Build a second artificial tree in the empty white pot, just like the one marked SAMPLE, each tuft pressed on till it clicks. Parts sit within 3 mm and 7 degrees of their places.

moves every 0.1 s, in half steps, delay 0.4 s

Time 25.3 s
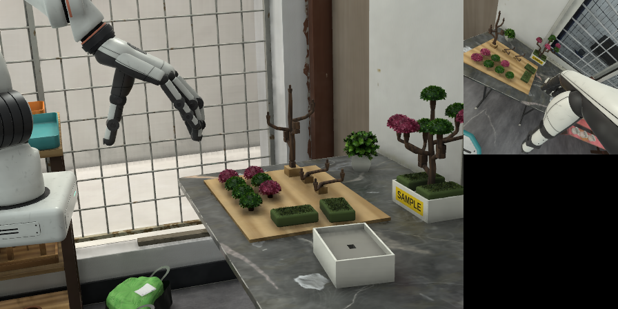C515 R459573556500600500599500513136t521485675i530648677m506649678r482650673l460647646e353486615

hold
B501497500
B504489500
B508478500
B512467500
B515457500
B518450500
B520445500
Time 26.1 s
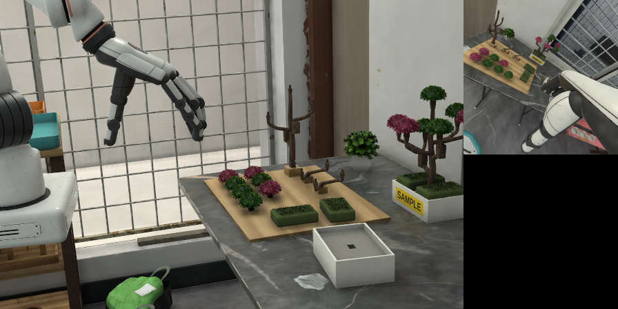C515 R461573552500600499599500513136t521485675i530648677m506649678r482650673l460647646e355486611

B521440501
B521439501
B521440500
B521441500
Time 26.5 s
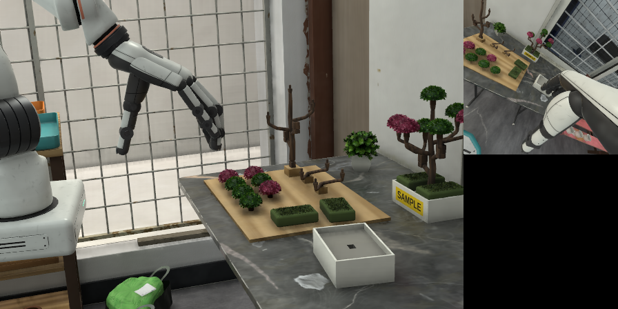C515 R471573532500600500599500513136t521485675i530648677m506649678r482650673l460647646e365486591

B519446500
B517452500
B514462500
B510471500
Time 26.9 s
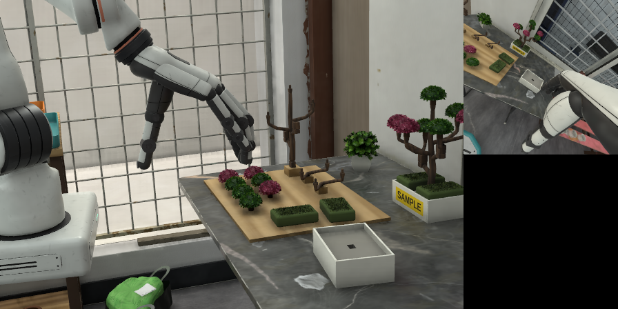C515 R484573507500600500599500513136t521485675i530648677m506649678r482650673l460647646e378486566

B506483500
B503493500
hold
hold
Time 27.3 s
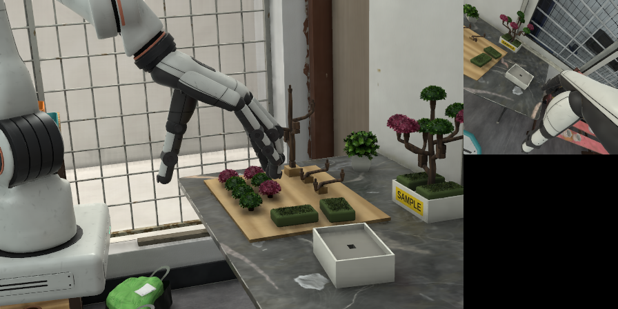C515 R493573490500600500599500513136t521485675i530648677m506649678r482650673l460647646e387486549

hold
hold
hold
Rr500498500
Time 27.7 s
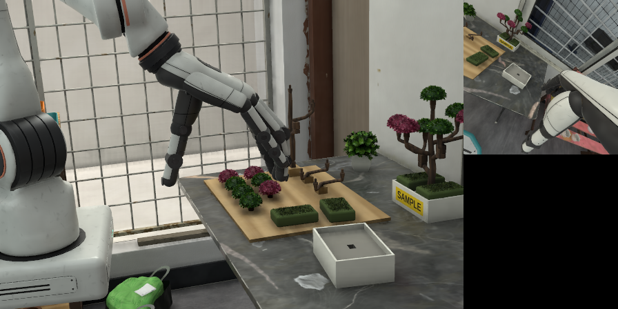C515 R493573489500600500599500513136t521485675i530648677m506649678r482650673l460647646e387486548

Ri502500500m501500500r500472500l501489505
Ri503500500m502500500r501427480l505450508
Ri503500500m503500500r503415438l510415480
Rr503448427l509427438
Rr502485454l505468436
Rl500497468
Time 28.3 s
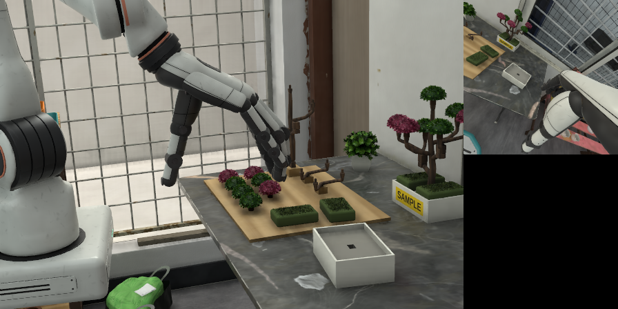C515 R493573489500600500599500513136t521485675i531648677m506649678r482628673l461638650e387486548

Rr501500497l500502490
R502500504500498500500r500500497l500501496
R509506520500490500500r500500497
R517512541501482502500t500503501i500494501m500497500r500501497
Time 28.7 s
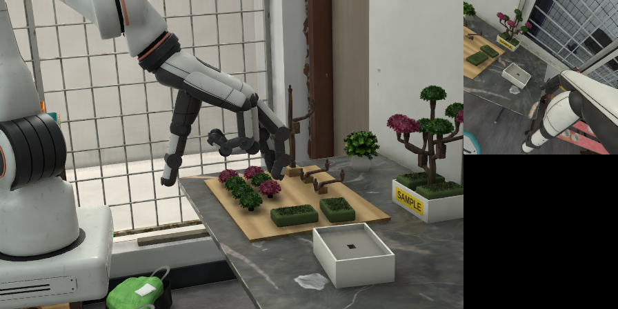C515 R493573489500600500599500513136t521484675i533648677m509649678r486556599l470554590e387486548

R526518561501472502500t500508502i500489501m500492500
R532520571501466502500t500512501i500487500m500488500
R534524575503464501500t500512500i500489500m500488500r500500499
R535524577503462501500t500510499i500489500m500488500
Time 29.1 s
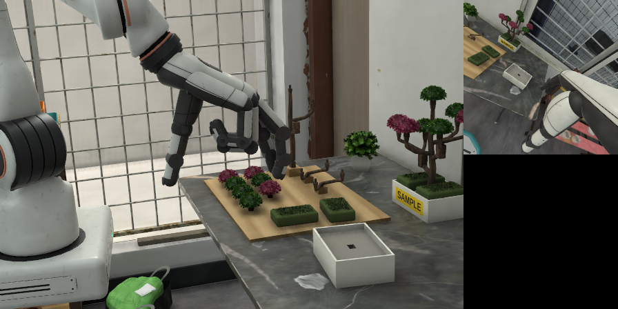C515 R495574492500600500598500518136t521484675i533648677m509649678r486556596l469555585e388485546

R535524577503460501500t500511500i500488500m500488500
R536524578503462501500t500513500i500489500m500488500
R531522579504464500500t500513500i500488500m500488500l501500500
R529522582504462500500t500511500i500495500m500489500
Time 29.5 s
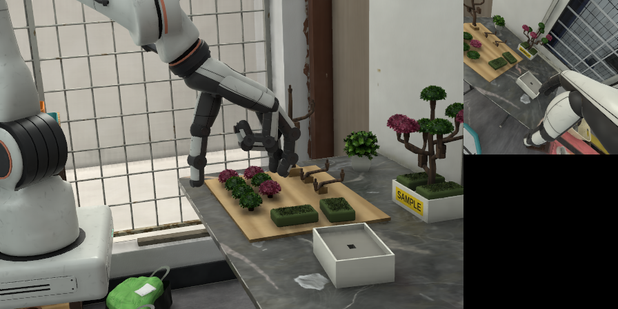C515 R501579507497600499591502542113t522499677i533631678m509635678r486557594l469555585e392484539

R526524586504462500500t500503500i500496500m500495500
R524526587502462499500t500503500m500496500
R522528586504462498500t500501500m500499500l500500499
R522532579504462498500t500510499i500495499m500495499r500500497l500500497
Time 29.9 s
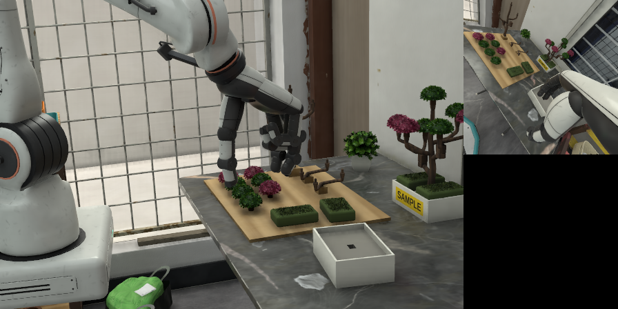C515 R509584525496600499574504567081t522514677i533615678m509619678r486557594l470555585e402483533

R521540577505462497500t500501500i500499500m500499500r499500500l501500500
R520544578504462495500t500499500r500500501l500500501
R519542576504462495500
R518540572504464498500t500499500
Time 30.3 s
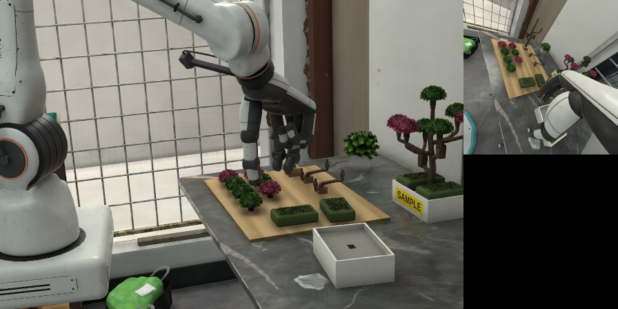C515 R514590543495600498552504585074t522518677i533613678m509614678r486557594l470555584e414483530

R518542570504464498500
R519544569505462497500
R520544571505462497500
R520544571504464498500
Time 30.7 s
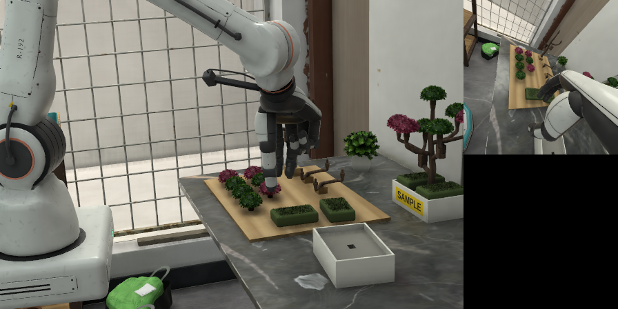C515 R519599560497600498525503597072t522520676i533613678m509613678r486557594l469555585e429486531

R518542563504468498500
R516540550504472498500
R509532529504484498500
R502528512504494498500
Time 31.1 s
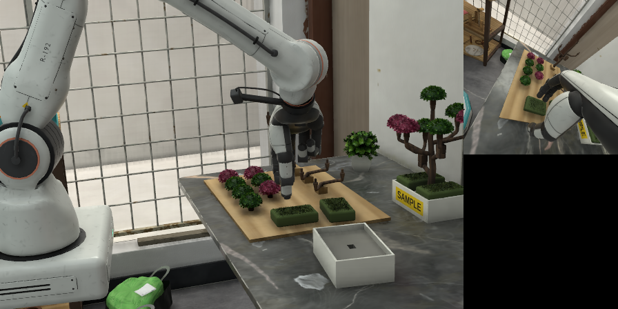C515 R524609576498600498497502600072t522520676i533613678m509613678r486557594l469555585e445492536

R499516503
hold
hold
hold
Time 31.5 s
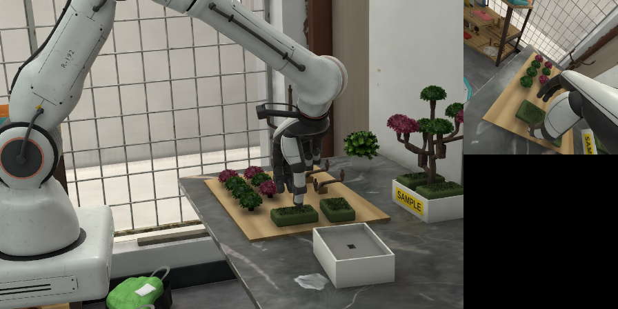C515 R527617585499600499479501598072t522520676i533613678m509613678r486557594l469555585e454498540

hold
hold
R498498496
hold
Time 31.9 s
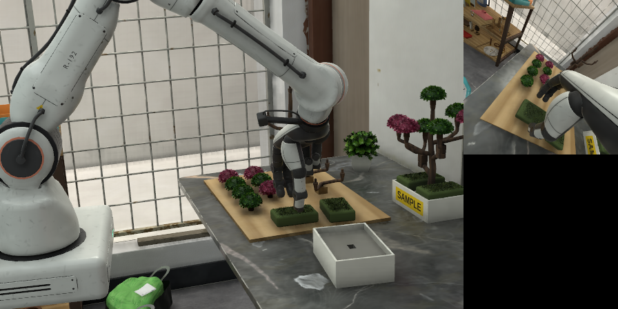C515 R527619586500600500479500598072t522520676i533613678m509613678r486557594l469555585e455498540

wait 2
R500510500
R503524501
R503528501
R500522500499500498500
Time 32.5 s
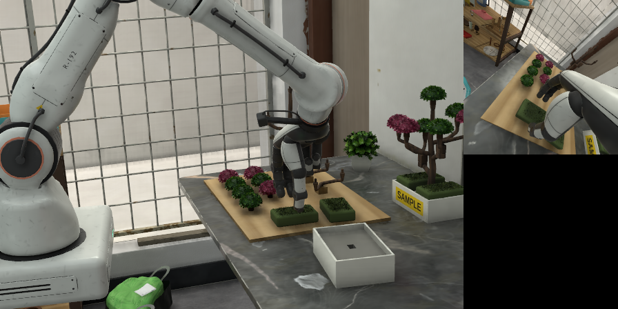C515 R527619585500600500479500598072t522520676i533613678m509613678r486557594l469555585e454498539

R497516499
R497510499
R497504499
R497502499
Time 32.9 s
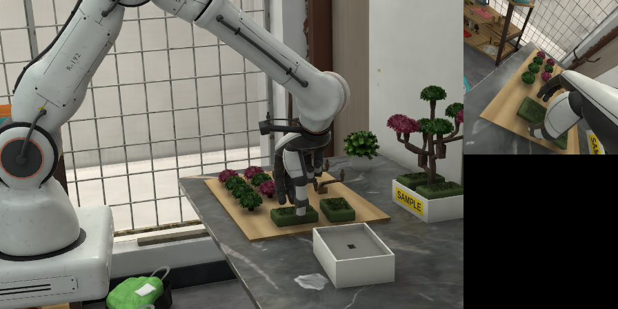C515 R528624586500600500479500598072t522520676i533613678m509613678r486557594l469555585e457500540

hold
hold
Rt500503500i500497500m500497500
Rt500505500i500495500m500495500
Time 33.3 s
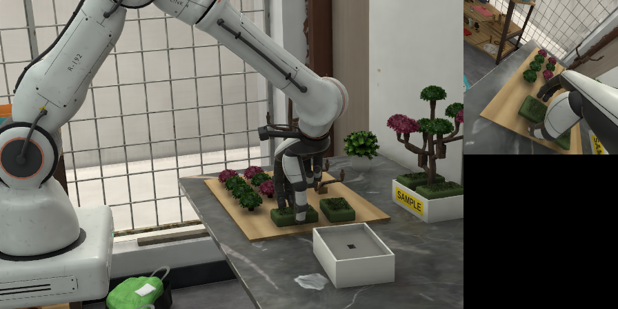C515 R528626586500600499479501598072t522520676i533613678m509613678r486557594l469555585e458500540

Rm500495500
Rt500504500i500495500m500495500
Rt500504500i500495500m500495500
Ri501495500m500495500
Rt500504500i501495500m500495500
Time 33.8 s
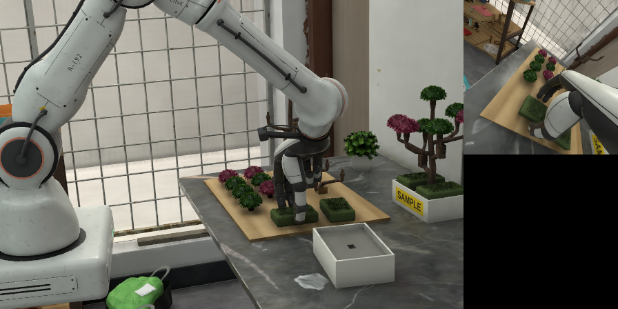C515 R528626586500600499479501598064t522523676i533609678m509609678r486557594l469555585e458500540

Rt499500500i500499500m501500500
Rt500506499i499498499m500498499r500500499l501500499
Rt501512498i499496499m500496498r500500496l501501496
R499496498t501516498i499493499m500493498
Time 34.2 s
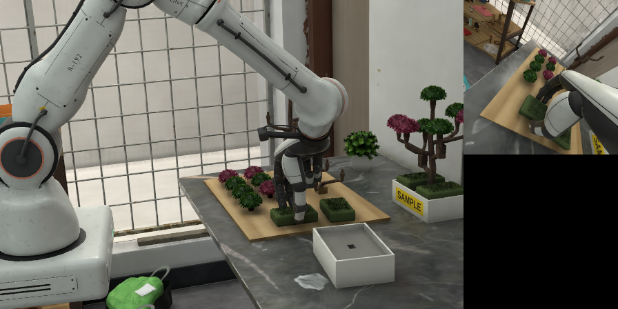C515 R528626586500600499479501598056t522526677i534603678m509603678r486557594l469555585e458500540

R499482498t501514498r500500496l501501496
R502464495t501515498i499492499m500492498r500500496l501501497
R509450479r500500496l501501497
R519448460r500501496l500501497
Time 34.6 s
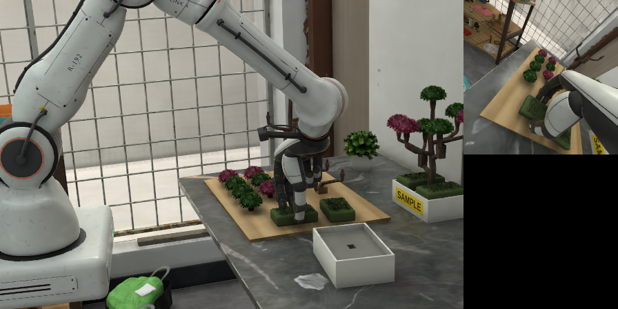C515 R528626586500600499479501598054t522528676i533603678m509603678r486557591l470556582e458500540

R529452441r500501496l500500497
R533458423501502502500r499501496l500501497
R534472416501506502500
R535482410498508501500r499501497l500501497
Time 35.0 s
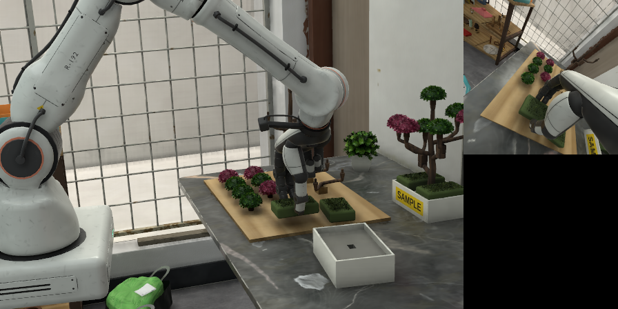C515 R529618583501600500479500598053t522528676i533602678m509602678r486557586l470557578e455498538

R536490408498508501500
R540492406r500502498
R536496412498504501500
R534498425
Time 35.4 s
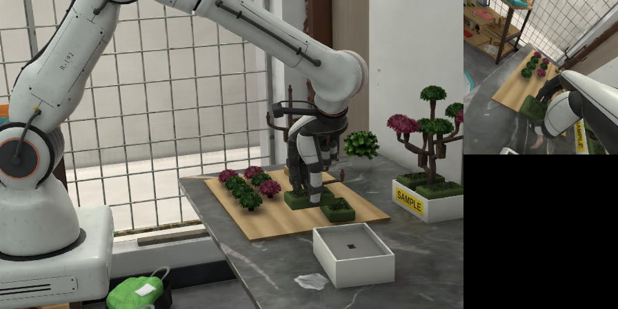C515 R536611567500600501482499598053t522528676i533602678m509602678r486558582l469559574e456499531

R525504445
R513512466
R505518484
R500516496
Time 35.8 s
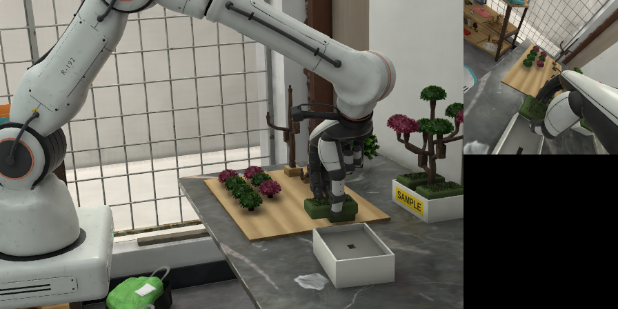C515 R545609547500600501486499599053t522528676i533602678m509602678r486560580l469559572e462503524

R498510501
R498504501
hold
hold
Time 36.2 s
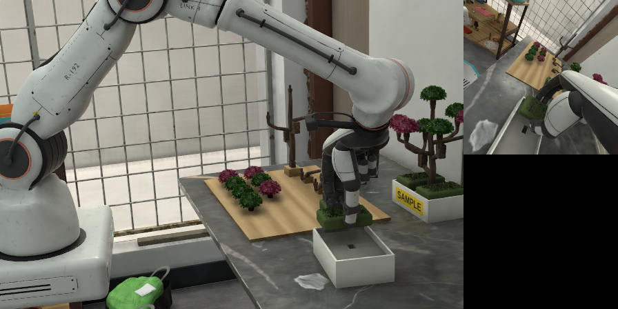C515 R548612540500600500486500599053t522528676i533602678m509602678r486560580l469559572e465506522

hold
hold
hold
R498498501
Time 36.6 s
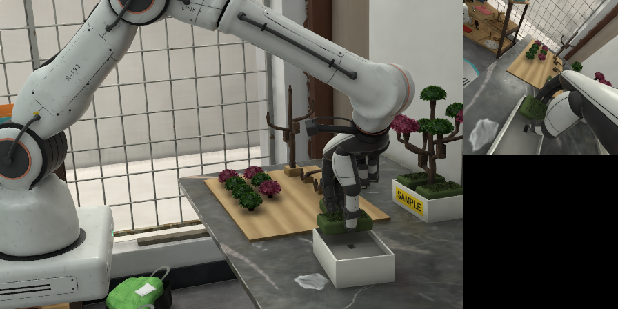C515 R548613541500600500486500599053t522528676i533602678m509602678r486560580l469559572e465506522

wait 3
R497500499501502502500
R497502499500502504500
R497502499499500503500
hold
R497504499
R497508499
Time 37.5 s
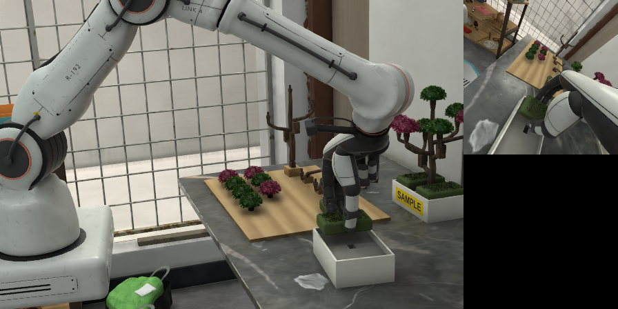C515 R547614541498600500487500599053t522528676i533602678m509602678r486560580l469559572e465507522

R497512499
R499512498
R499510498
R498508501t502515498m499493499r499501499
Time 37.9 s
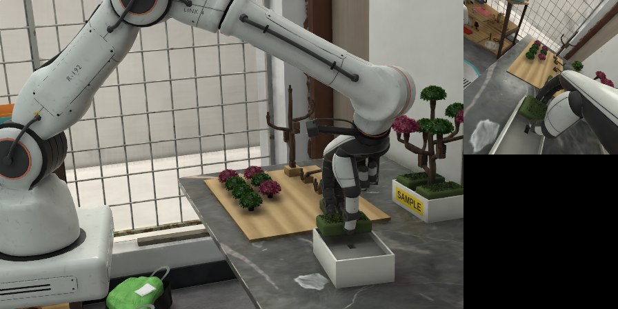C515 R547615540498600500487500599053t522528676i533602678m509602678r486560580l469559572e466507522

R498506501
Rt502512498i500494499m499495499r500501500
Rt500504500i500498500m500499500r501500500
Rt499500500i500501500m500501500
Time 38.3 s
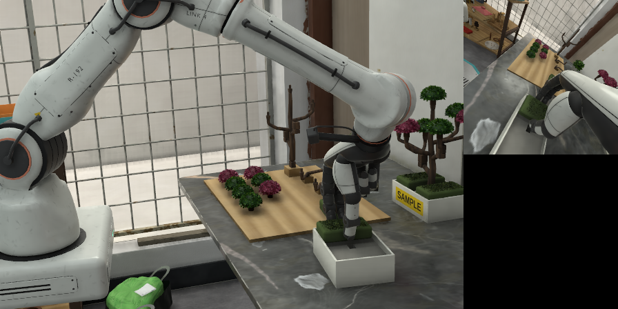C515 R547617540498600500487500599053t522528677i533602678m509602677r486560580l469559572e467508522

Rt499499500i500502500m500502501
Ri500503500m500503501
Rt500499500i500503500m500504501
Rt500496500i500507500m500509501r499499502l500499502
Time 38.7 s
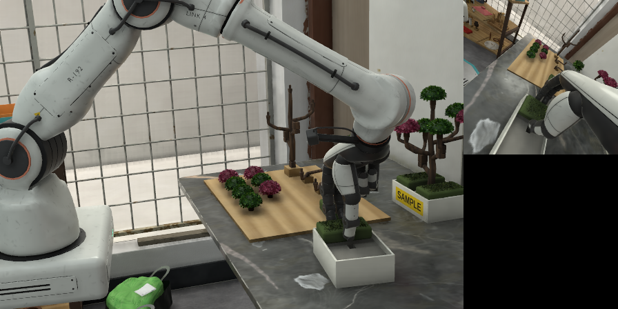C515 R547618541498600500486499599055t522526677i533602678m509601677r486560580l469559572e467508522

R498504501t499494500i500507500m500512502r500496505
Rt499496500m500510501r500498508l501498507
Rt500499500m500503500r500499506l501499505
R497494499t500501500m500499500r500500504l501497505
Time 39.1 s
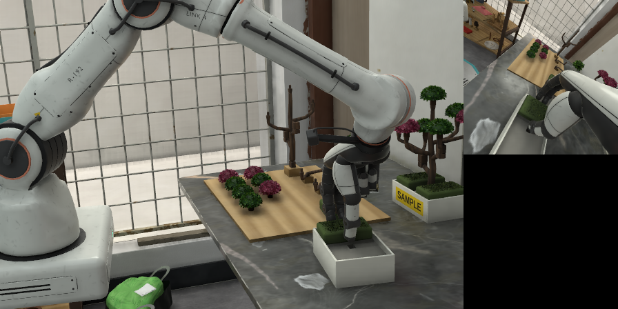C515 R547618540498600500486500599061t522523677i533607678m509605677r486560580l469559573e467508522

R497482499r500500503l501498504
R499466503r500500503
R501462511r500500503l500500502
R500466525t500498500i500503500m500503500r500500503l500500502
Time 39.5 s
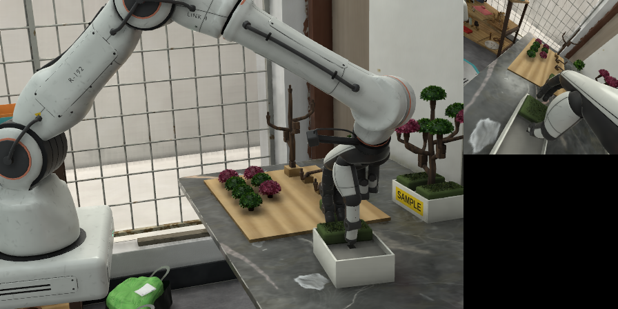C515 R547618541498600500487500599071t522520677i533612678m509613678r486557588l470556579e467508522

R500472550t500492500i500509500m500508500
R503472576t500487500i500513500m500513500l500501502
R503476589t500484500i500515500m500515500
R504482596
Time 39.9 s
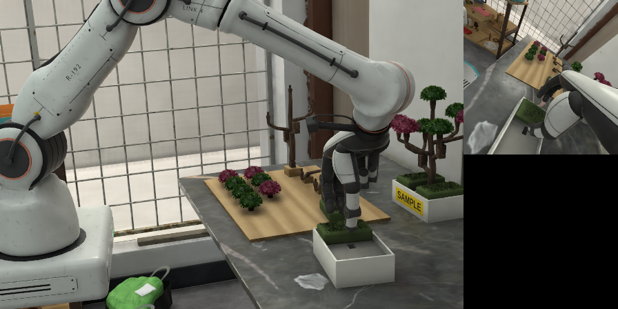C515 R548611543498600500487500599071t521520677i533613678m509613678r486557592l470555583e465506523

R506498595502502499500
R508514594501502497500
R508526594503502496500
R505528593503502496500
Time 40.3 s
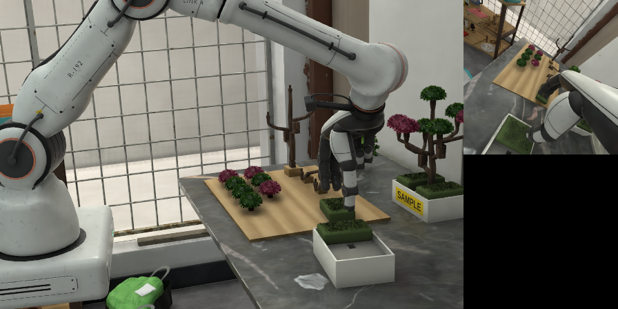C515 R549607561498600499487501599105t521503677i534630678m509630678r486557593l470555585e464505531

R504528582503502496500
R503526564503502496500
R502526533503502496500
R500526513
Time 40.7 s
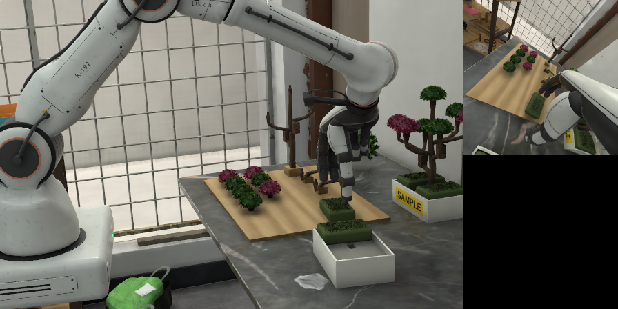C515 R551611582498600499488501599108t521501677i533631678m509631678r486557593l470555585e466507539

R500516500
hold
R498498496
hold
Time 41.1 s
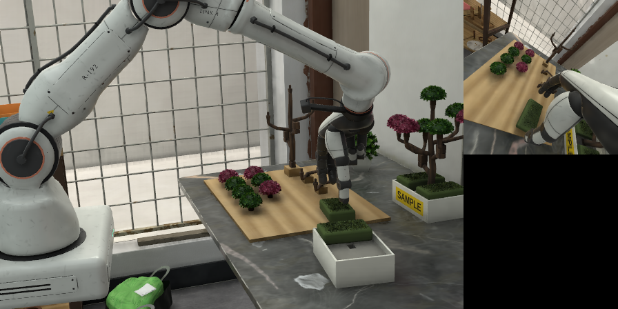C515 R552617592499600499489501599108t521501677i533631678m509631678r486557593l470555585e469510543

hold
hold
hold
R498498496
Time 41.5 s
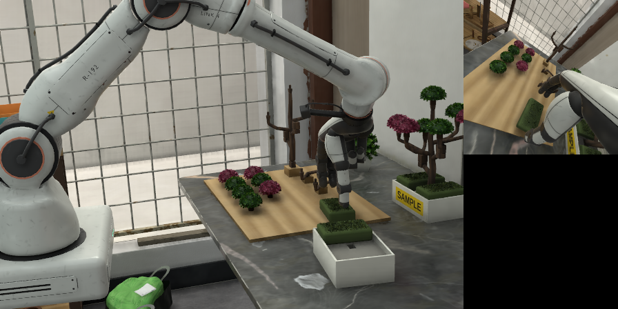C515 R552618591500600500489500599108t521501677i533631678m509631678r486557593l470555585e469510543

hold
R499498498
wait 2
R499514498
R499528498
R499530498
R499522498
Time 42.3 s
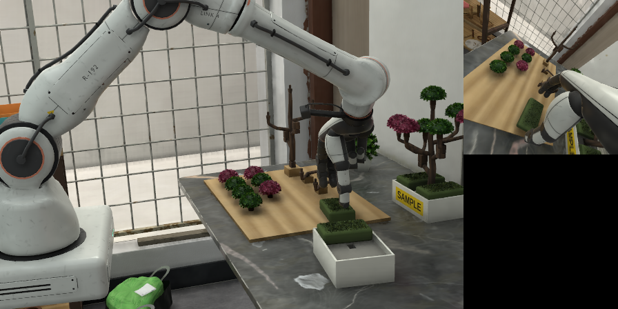C515 R552618591500600500489500599108t521501677i533631678m509631678r486557593l470555585e469510542

R499516498
R499512498
R499506498
Rt500501500i500499500m500497500
